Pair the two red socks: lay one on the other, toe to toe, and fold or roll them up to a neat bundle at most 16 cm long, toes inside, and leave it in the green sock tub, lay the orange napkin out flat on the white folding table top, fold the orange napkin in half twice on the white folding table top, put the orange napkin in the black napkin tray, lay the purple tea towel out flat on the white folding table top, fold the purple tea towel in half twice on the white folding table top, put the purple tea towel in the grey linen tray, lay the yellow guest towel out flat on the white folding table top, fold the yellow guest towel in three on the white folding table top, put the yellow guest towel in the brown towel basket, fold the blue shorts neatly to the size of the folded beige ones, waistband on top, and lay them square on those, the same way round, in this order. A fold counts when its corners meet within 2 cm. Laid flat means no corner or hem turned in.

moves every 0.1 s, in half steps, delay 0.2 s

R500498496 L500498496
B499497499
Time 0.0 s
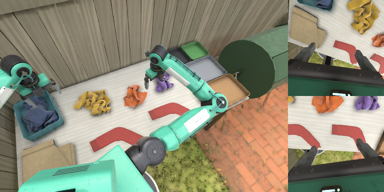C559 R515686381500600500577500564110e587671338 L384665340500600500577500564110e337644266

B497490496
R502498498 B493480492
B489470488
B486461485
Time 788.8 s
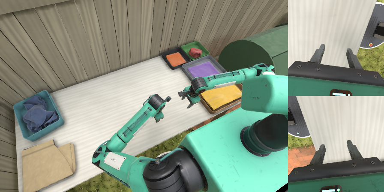C559 R567731371491600503456493590060e664669385 L514731346503600509544507410060e449703278

B499568500
B499565500
B500562500
B500559500
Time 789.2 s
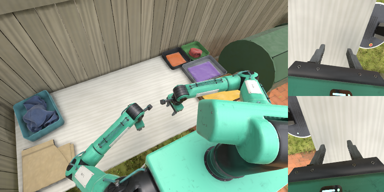C559 R541731358491600503456493590060e637669372 L487731332504600509544507410060e422703265

B500555500
B499551500
B499547500
B500542499
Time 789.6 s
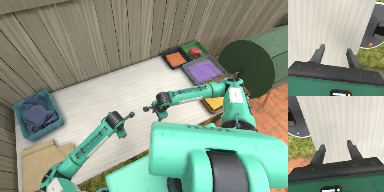C559 R517731347491600503456493590060e614669360 L464731321504600509544507410060e399703254

B500537499
B500533500
B500528500
B500523500
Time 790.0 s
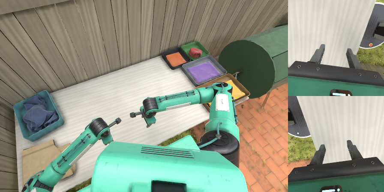C559 R501731338491600503456493590060e598669352 L448731313504599509544507410060e383703246

B499517500
B499511500
B500506500
hold
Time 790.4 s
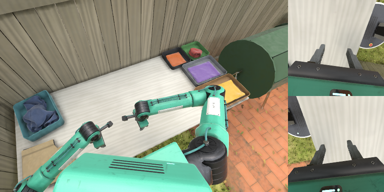C559 R492731334491600503456493590060e588669348 L438731309504599509544507410060e374703241

R502500500
hold
hold
hold
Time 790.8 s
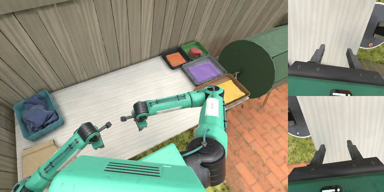C559 R491731333491600503456493590060e587669347 L437731308504600509544507410060e372703240

L474490503500486498500e484488498
L450480511500470498500e462470495
L438476513500464498500e462468491
L438478513498466496500
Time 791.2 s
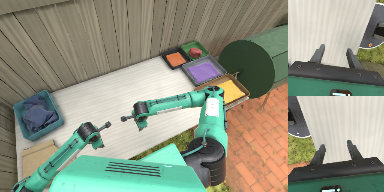C559 R491731333491600503456493590060e587669347 L436730309504600509547506412060e371702240

L440478513498466496500
L438476513500464496500
L438474513500464498500e466468489
L438476513500464498500e462460493
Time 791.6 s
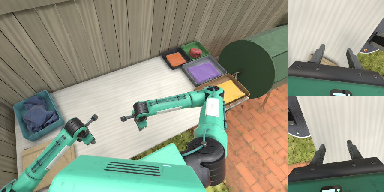C559 R491731333491600503456493590060e587669347 L422726312504600509568504427060e365697237

L440476517500466498500e474470493
L440478515498464496500e484484494
L442478515498464496500
L440478515500466498500
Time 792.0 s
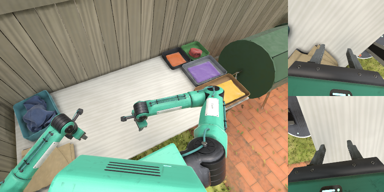C559 R491731333491600503456493590060e587669347 L409721315503599510585502448060e358691235

L432482519502466500500
L421490522502464500500
L413494524502462500500
L413494524502464500500
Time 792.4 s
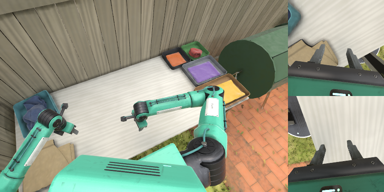C559 R491731333491600503456493590060e587669347 L396717319503599510596500471060e356688233

L413494524502464500500
L413492524502464502500
L415490524502464502500
L417488524502464502500
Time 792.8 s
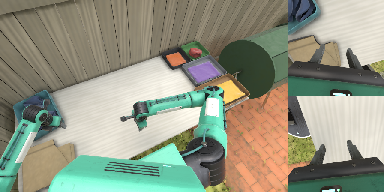C559 R491731333491600503456493590060e587669347 L377716325500599511600500499060e353686232

L417490524502462500500
L417492522502464500500
L417494522502464502500
L421494522502466502500
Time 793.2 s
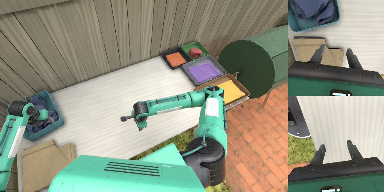C559 R491731333491600503456493590060e587669347 L358714331497599512597500526060e352683234

L452494515502478502500
L484496506
hold
hold
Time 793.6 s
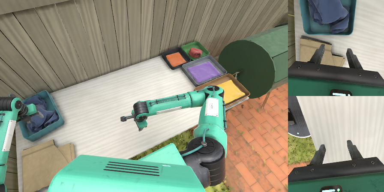C559 R491731333491600503456493590060e587669347 L343714335494599511588500547060e352681238

hold
hold
L502498496
L504496496
hold
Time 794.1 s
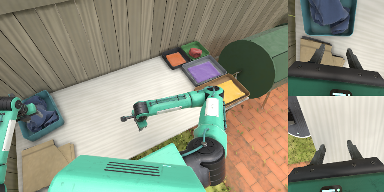C559 R491731333491600503456493590060e587669347 L343713335493599512588500547060e352681238

hold
hold
L486524518498500498497
L467550539494500496493
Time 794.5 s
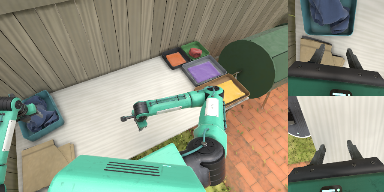C559 R491731333491600503456493590060e587669347 L343713335493599512588500547060e352681238

L461564549492500496500
L461562549492500496497
L461562547492500496500
L467554543492500498500
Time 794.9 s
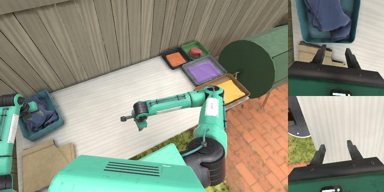C559 R491731333491600503456493590060e587669347 L337724343496600507588500547050e355681246

L481534526
L494510508
hold
hold
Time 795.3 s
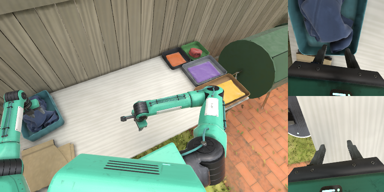C559 R491731333491600503456493590060e587669347 L331734351499600502588500547050e361678260

hold
hold
L504502498500514500503
L506506496500528500497
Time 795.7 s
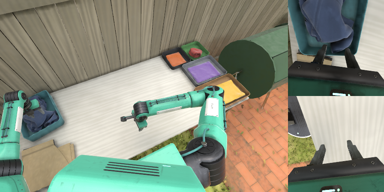C559 R491731333491600503456493590060e587669347 L331733351498600503588500547050e361678260

L508508492498534500500
L508508492498534500495
L508508494500534500500
L508508494500534500500
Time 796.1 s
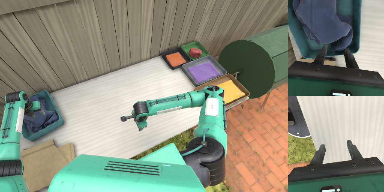C559 R491731333491600503456493590060e587669347 L332735350499600502596501529045e361678260

L508508494498534500500
L506508494498532500497
L508508494500532500507
L508508492500534500500
